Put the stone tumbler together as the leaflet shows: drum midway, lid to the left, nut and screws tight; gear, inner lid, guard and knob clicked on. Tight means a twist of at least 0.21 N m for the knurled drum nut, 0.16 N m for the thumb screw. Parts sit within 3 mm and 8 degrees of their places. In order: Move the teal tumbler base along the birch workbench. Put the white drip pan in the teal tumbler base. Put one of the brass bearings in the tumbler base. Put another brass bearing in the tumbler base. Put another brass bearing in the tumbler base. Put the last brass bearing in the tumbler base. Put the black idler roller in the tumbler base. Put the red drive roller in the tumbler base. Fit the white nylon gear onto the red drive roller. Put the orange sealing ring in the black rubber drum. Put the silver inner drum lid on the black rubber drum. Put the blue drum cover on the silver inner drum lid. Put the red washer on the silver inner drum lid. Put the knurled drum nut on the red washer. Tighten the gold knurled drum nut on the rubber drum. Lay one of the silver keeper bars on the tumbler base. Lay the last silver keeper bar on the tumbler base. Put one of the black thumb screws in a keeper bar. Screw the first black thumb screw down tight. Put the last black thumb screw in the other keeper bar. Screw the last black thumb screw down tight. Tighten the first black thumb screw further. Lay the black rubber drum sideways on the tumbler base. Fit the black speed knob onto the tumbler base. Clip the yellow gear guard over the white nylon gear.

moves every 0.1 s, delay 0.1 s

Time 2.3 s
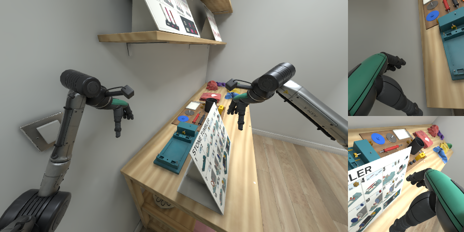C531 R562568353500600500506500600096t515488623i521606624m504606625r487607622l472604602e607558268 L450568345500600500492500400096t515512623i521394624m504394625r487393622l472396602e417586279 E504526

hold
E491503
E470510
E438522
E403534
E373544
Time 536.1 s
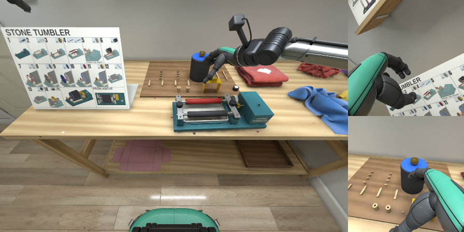C550 R531560362441578519517489598096t515485620i521611620m504612621r488615617l472611597e612521264 L416506343491587548515549414038t515480625i524427625m506427625r490460566l479461559e375516240 E500534

R524501527502512515500e502509499
R524502530501512516500e498511505
R525500534502511516500e497509505
R524502534502511515500
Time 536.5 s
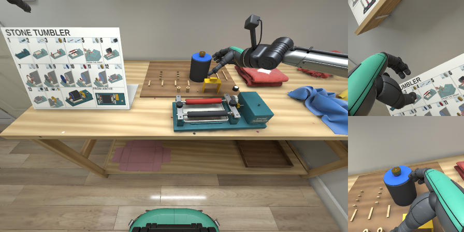C550 R541560375429563531535493594096t515480619i521614620m504614621r488615617l472612597e613525264 L416506343491587548515549414038t515480625i524427625m506427625r490460566l479461559e375516240 E500534

R523503532502511515500
R520505529501510514500
R516510523501508510500
R508512513501504505500
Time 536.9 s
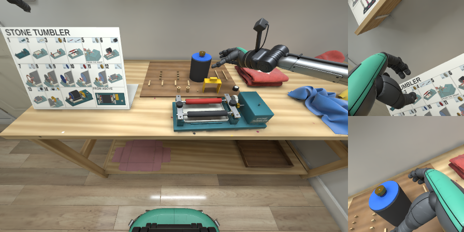C550 R550562389423547543549500587096t515480619i521614620m504614621r488615617l472612597e609531269 L416506343491587548515549414038t515480625i524427625m506427625r490460566l479461559e375516240 E500534

R503512504500502502500
R500506500
hold
hold
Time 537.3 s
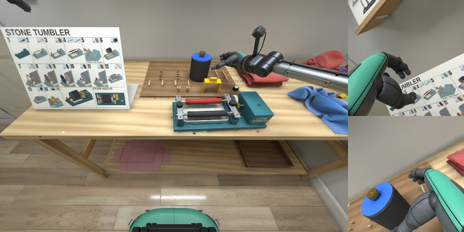C550 R550566390423546545551501586096t515480619i521614620m504614621r488615617l472612597e609533269 L416506343491587548515549414038t515480625i524427625m506427625r490460566l479461559e375516240 E500534

hold
hold
R500499500
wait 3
R495502503
R490505506501499499500
R484509510
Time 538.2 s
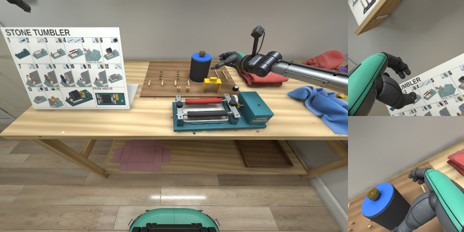C550 R549566391423546545550501586096t515480619i521614620m504614621r488615617l472612597e608533270 L416506343491587548515549414038t515480625i524427625m506427625r490460566l479461559e375516240 E500534

R481510512
R480512513
R481511512500500500500
R482510510
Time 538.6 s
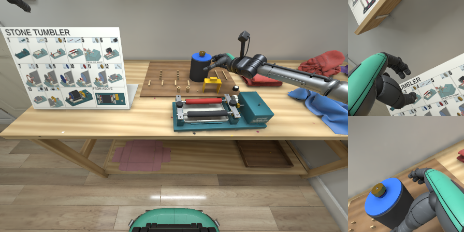C550 R542571395423546544550500587096t515480619i521614620m504614621r488615617l472612597e603537275 L416506343491587548515549414038t515480625i524427625m506427625r490460566l479461559e375516240 E500534

R484508509
R487507508e487503509
R489505506
R492503505
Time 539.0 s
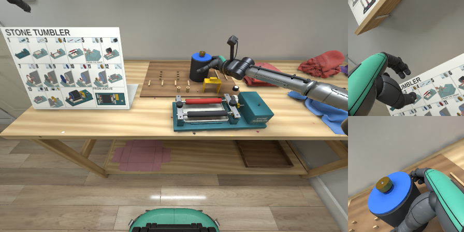C550 R535574399423546544549500587096t515480619i521614620m504614621r488615617l472612597e596540280 L416506343491587548515549414038t515480625i524427625m506427625r490460566l479461559e375516240 E500534

R495503503t500503502i500496503m500498502r500498501l500496503
R497501502t500505503i500494504m500496503r500496503l500494505
R499501500t500505503i500491504m500495503
Ri500491504m500494503r500496503l500495503
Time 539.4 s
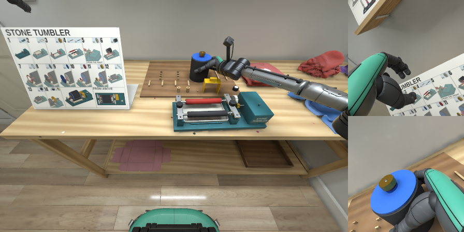C550 R533575400423546544549500587096t514482621i521608623m504611623r488611619l472607601e594540281 L416506344491587548515549414038t515480625i524427625m506427625r490460566l479461559e375516240 E500534

Rt501500500i500498501m500494502r500494502l500495503
Rm500495501r500494502
Ri500499500m500495500r500495501l500499501
Rt500501500m500495500r500495500
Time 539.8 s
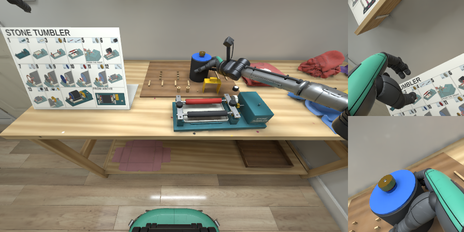C550 R533575400423546544550500587096t515482620i521608623m504604625r488605622l472602603e594541281 L416506344491587548515549414038t515480625i524427625m506427625r490460566l479461559e375516240 E500534

Rm500495500r500496500
Rm500495500r500496500l501497502
Rm500495500r499495500
Rm500495500
Rt500510503i500494502m500498500r500498500l500497501
R498499499t500529505i499485504m500493500
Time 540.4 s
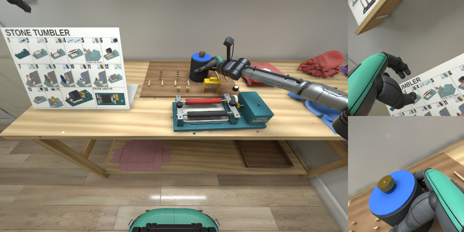C550 R534575400423546544550500587096t515482620i521606624m504597625r487597622l472599605e594540281 L416506344491587548515549414038t515480625i524427625m506427625r490460566l479461559e375516240 E500534

R498497499t501546503i499475505m500487500
R498493500t502548501i499471505m500484500r500493501
R499487500r500492501
R499479500m500483499
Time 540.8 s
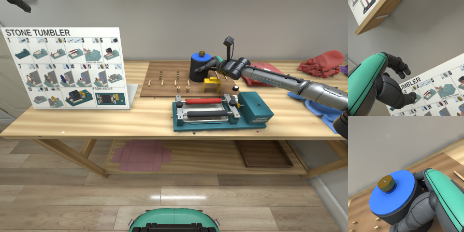C550 R533575400423546544550500587096t514488622i521603625m504598625r487597622l472597606e594539281 L416506343491587548515549414038t515480625i524427625m506427625r490460566l479461559e375516240 E500534

R500472499i500473504
R500474498
R501480498
R500489499
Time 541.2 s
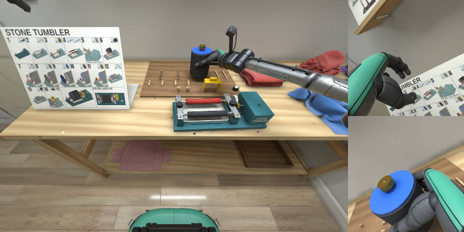C550 R533567400423546544550500587096t515488623i520605624m503598625r487597622l472597606e595536281 L416506343491587548515549414038t515480625i524427625m506427625r490460566l479461559e375516240 E500534

hold
hold
hold
hold
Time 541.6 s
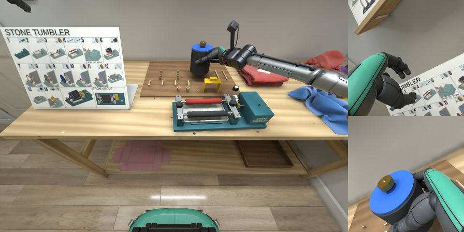C550 R533565400423546544550500587096t515488623i520605624m503598625r487597622l472597606e595534281 L416506343491587548515549414038t515480625i524427625m506427625r490460566l479461559e375516240 E500534

hold
R500497498
hold
Rt502545501i500472505
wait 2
R500486493499499496500e503486499
R498475486498498492500e507476495
R497461478497496487500e510467491
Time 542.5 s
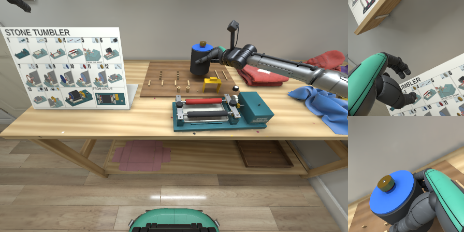C550 R533564399424548543549500587096t515488623i520605625m503598625r487597622l472597606e596533280 L416506343491587548515549414038t515480625i524427625m506427625r490460566l479461559e375516240 E500534

R496461471496495484500e510467490
R495468468496494482500e509472490
R495483468495494481500e507477490
R495492469494494480500t501544501i500471505m501483500
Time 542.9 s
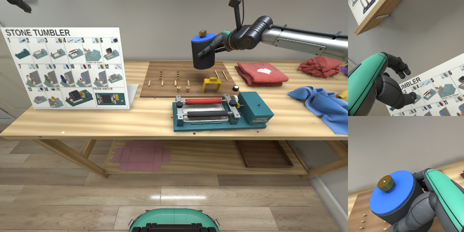C550 R532550387435567535542493590096t515488623i520604625m503598625r487597622l472597606e601519276 L416506344491587548515549414038t515480625i524427625m506427625r490460566l479461559e375516240 E500534

R495495468495494480500
R494496468495494480500
R494496468495494480500
R494496468495494481500
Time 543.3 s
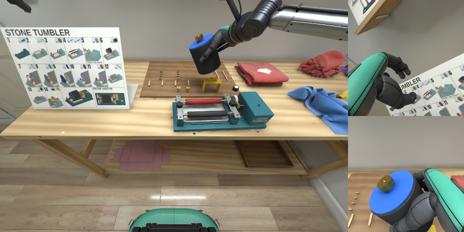C550 R531550375453585526533489594096t515488623i521603625m503598625r487597622l472597606e602513273 L416506344491587548515549414038t515480625i524427625m506427625r490460566l479461559e375516240 E500534

R494497468495494481500e497483496
R495497468494494480500e494481497
R494496468494494480500
R493498468494494480500
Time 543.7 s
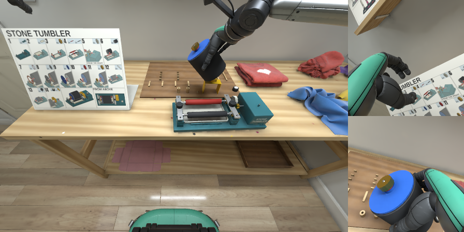C550 R529550363473595518523488597096t515488623i521603625m504598625r487597622l472597606e601508272 L416506344491587548514549414038t515480625i524427625m506427625r490460566l479461559e375516240 E500534

R493496469495495480500
R494497468495495480500
R494498468495494480500t499543501i500473504m501482499r500492501e487483501
R494498469495494481500e485482501
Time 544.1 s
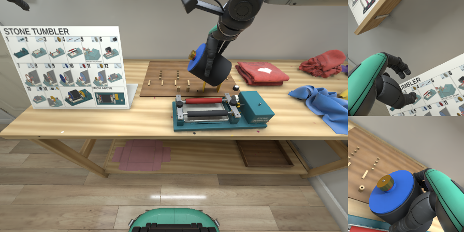C550 R528549349502600509512490599096t516488623i521603625m504598626r487596622l472597606e596500272 L416505343491587548515549414038t515480625i524427625m506427625r490460566l479461559e375515240 E500534

R493498469495494481500e485483501
R493499468495494480500e484485502
R494500469495495480500e481485503
R495504473495496483500e483488503
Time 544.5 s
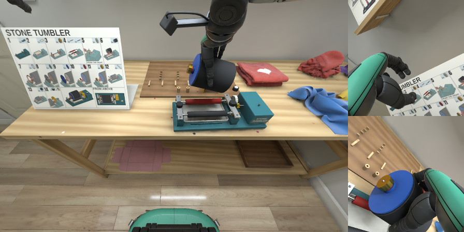C550 R526550336528596504501495600096t516488623i521604625m504598626r487596622l472597606e590494273 L416506344491587548515549414038t515480625i524427625m506427625r490460566l479461559e375516240 E500534

R496509479496497487500e486493504
R497513488498498493500t498543501r500493500e490499505
R499513495499499497500e496502504
R500508499e499503503
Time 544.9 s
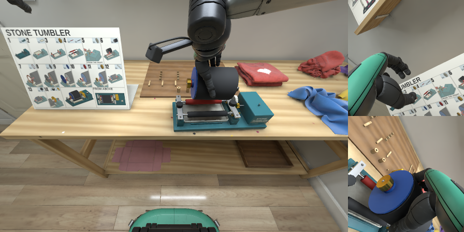C550 R526554329543590502497499600096t516488623i521604625m504597626r487596622l472597606e586493274 L416506344491587548515549414038t515480625i524427625m506427625r490460566l479461559e375516240 E500534

Re500501501
R499498499t497542501r500492501
hold
hold
hold
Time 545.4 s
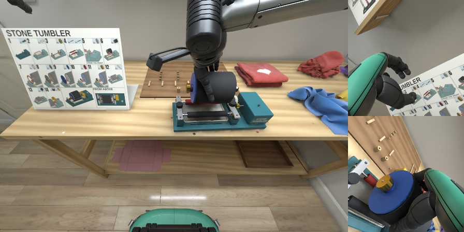C550 R526556329543590502497500600096t516488623i521604625m504597626r487596622l472597606e586494275 L416506344491587548515549414038t515480625i524427625m506427625r490460566l479461559e375516240 E500534

Rt496542501r500493501
R500498500
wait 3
R500505499
R501511500500499499500
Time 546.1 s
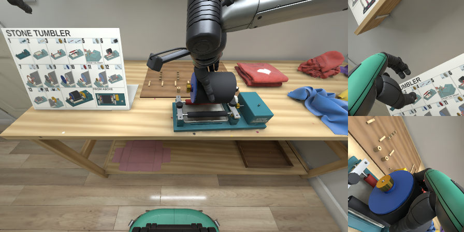C550 R526557329543590502497499600096t515488623i521604625m504598626r487596622l472597606e586494275 L416506344491587548515549414038t515480625i524427625m506427625r490460566l479461559e375516240 E500534

R501516500
R501515500500499499500
R500514499499499499500
R500510499e498502502
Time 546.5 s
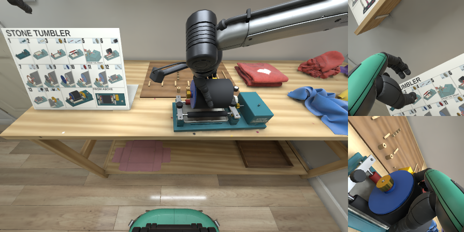C550 R526564329544590502495500600096t515488623i522604625m504598626r487596622l472597606e585497277 L416506344491587548515549414038t515480625i524427625m506427625r490460566l479461559e375516240 E500534

R500506500e498500501
R500504500e499501501
Re499499500
hold
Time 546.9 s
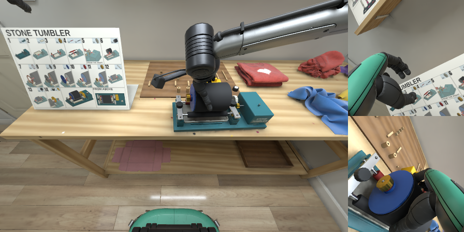C550 R526567330544590502495500600096t515488623i521604625m504598626r487596622l472597606e585497277 L416506344491587548515549414038t515480625i524427625m506427625r490460566l479461559e375516240 E500534

hold
hold
R500501499t498521503i499486503m500491500r500497500
Rt501500500i500501500m500499500r500500501
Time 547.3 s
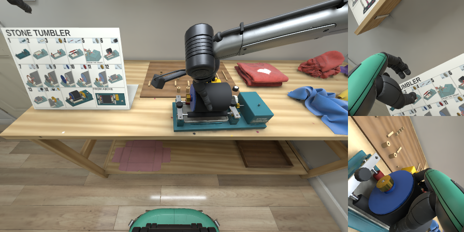C550 R526566330544590502495500600096t515488623i521604625m504598626r487596622l472597606e585497277 L416506344491587548515549414038t515480625i524427625m506427625r490460566l479461559e375516240 E500534

Rt500499500m500501500r500501500l500501500
R500501499500500500500t500499500i500501500m500501500r500501500l500502499
Rt500499500i500502499m500502500r500502500l500502499
Rt501500500i500502499m500502500r500503500l500503499
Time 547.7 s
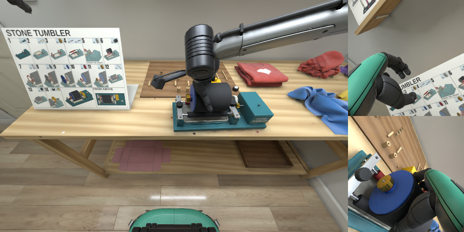C550 R526567329544590502495500600096t514483621i521606624m504600625r487598622l472598605e585497278 L416506344491587548515549414038t515480625i524427625m506427625r490460566l479461559e375516240 E500534

Rt501497498i500508495m500511498r500511498l500507497
Rt501496497m500512496r500512496l500508496
Rt500497498i500504498m500508497r500509496l501506496
R500499500t501500500i500500501r500504498l500504497
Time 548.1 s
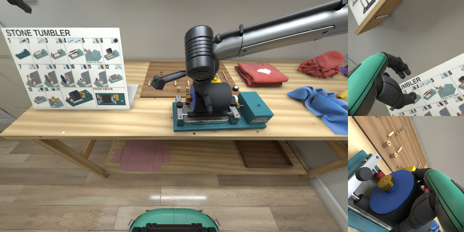C550 R526567329544590502495500600096t515479619i521614620m504612622r487611619l472607601e585497278 L416506344491587548515549414038t515480625i524427625m506427625r490460566l479461559e375516240 E500534

R499496500i500498501l500504497
R496491500t500502501
R492483499
R488476499t499501500
